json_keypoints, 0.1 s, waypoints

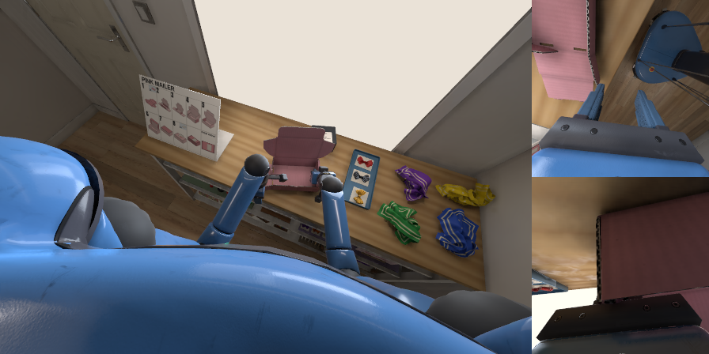R 583 -112 28, 66 13 -74, -19 98 0, 13. L 383 116 95, 1 0 -100, -99 -14 -1, 55. Camera 91 17 824, 45 11 -88, 24 -97 0
{"right": {"points": [503.1, -127.6, 115.9, 586.0, -128.1, 27.5, 579.6, -95.3, 27.6]}, "left": {"points": [381.7, 115.9, 214.9, 345.7, 110.5, 94.5, 419.9, 121.0, 95.2]}}

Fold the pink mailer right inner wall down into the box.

{"right": {"points": [501.8, -128.7, 110.0, 586.2, -127.5, 23.5, 580.8, -99.2, 23.4]}, "left": {"points": [382.5, 113.1, 199.3, 345.4, 105.7, 79.5, 419.1, 119.8, 79.2]}}
